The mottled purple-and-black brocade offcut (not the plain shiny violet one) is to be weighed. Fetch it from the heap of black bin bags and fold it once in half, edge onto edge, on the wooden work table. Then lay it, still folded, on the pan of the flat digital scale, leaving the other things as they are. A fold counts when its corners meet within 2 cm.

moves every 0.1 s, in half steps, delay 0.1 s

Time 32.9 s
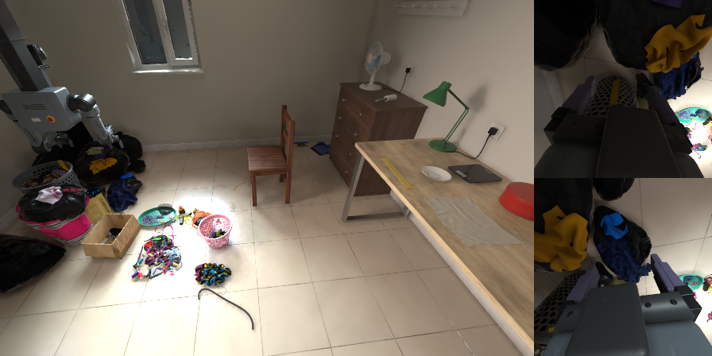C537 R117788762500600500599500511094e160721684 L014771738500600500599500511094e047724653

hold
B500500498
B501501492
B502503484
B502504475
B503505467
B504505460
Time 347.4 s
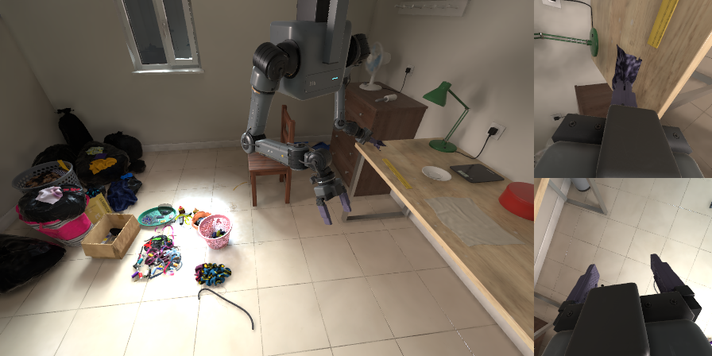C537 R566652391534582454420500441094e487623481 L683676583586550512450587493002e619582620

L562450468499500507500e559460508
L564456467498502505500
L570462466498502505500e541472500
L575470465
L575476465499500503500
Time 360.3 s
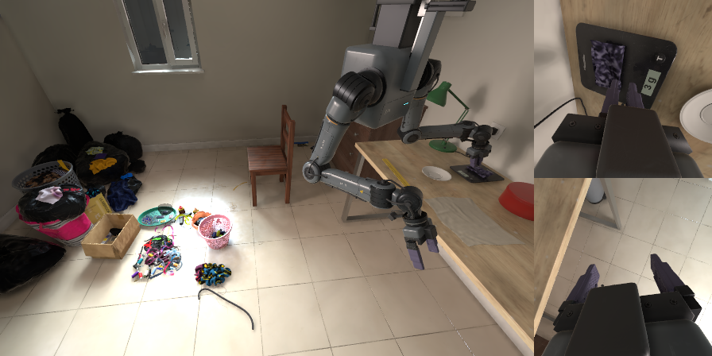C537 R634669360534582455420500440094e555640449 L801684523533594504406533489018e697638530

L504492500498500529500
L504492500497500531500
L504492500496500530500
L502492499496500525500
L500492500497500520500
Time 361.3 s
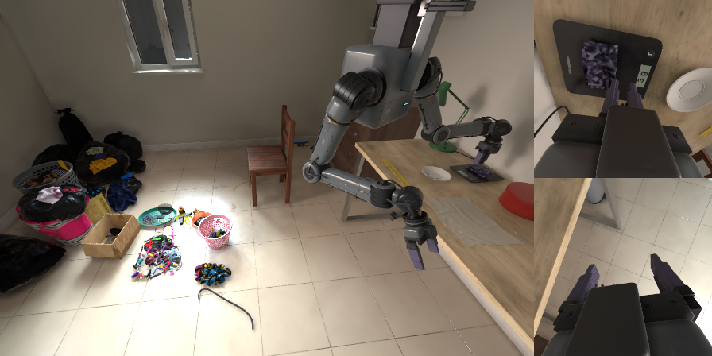C537 R635669360534582455420500440094e555640449 L802681523500600500401500489018e716630518

L487488498502500495540
L473474497501500490540
R497500499 L460464495501500486540
L454456496502500483540
L451452495503500480540
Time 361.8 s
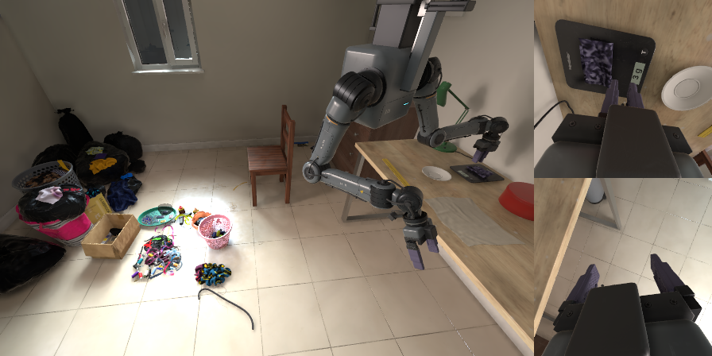C537 R635669360534582455420500440094e555640449 L795674522509600501401509489033e705636510

L451450495503500480540
L451450495504500482539
L453452494502500483500
L460460495501500486500
L470468496502500487500
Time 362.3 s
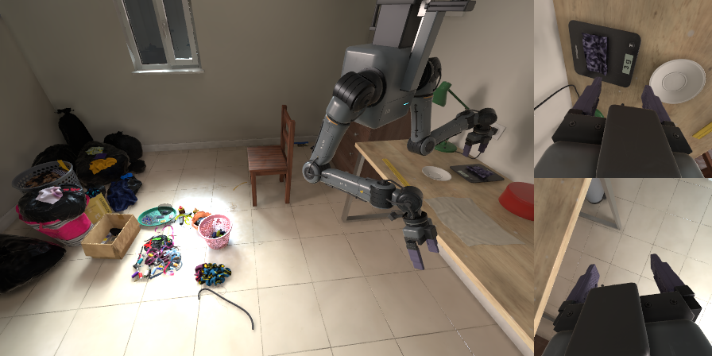C537 R635669360534582455420500440094e555640449 L782661521527596503404527489088e690639499

L484482500
hold
hold
hold
hold
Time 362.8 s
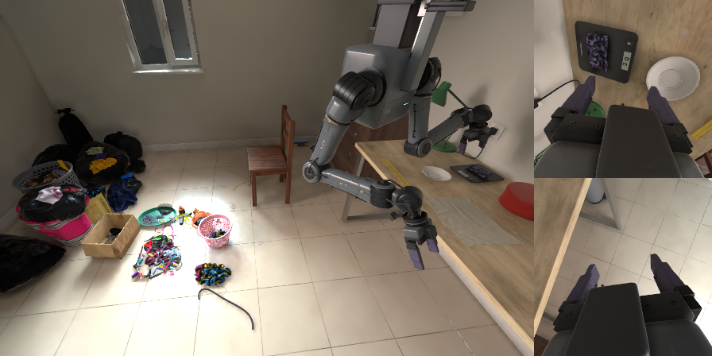C537 R635669360534582455420500440094e555640449 L779658521531595504406531489094e687639498

hold
hold
hold
hold
hold
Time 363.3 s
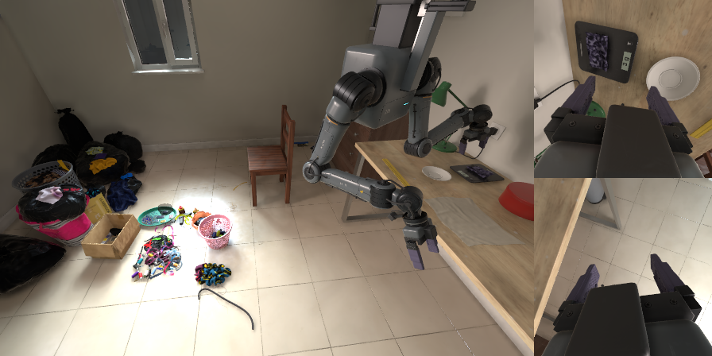C537 R635669360534582455420500440094e555640449 L779658520531595504406531489094e687639498

hold
hold
hold
hold
hold
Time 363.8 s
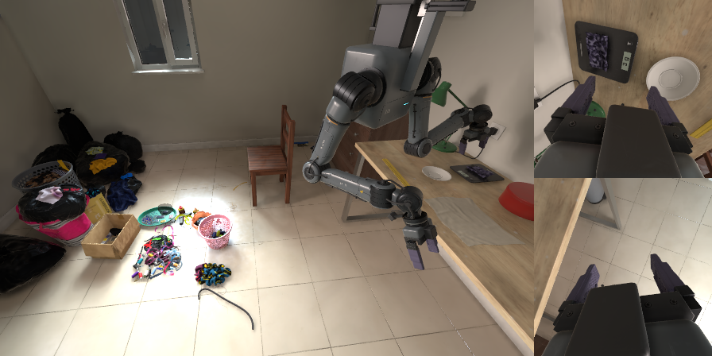C537 R635669360534582455420500440094e555640449 L779658520531595504406531489094e687639498

done
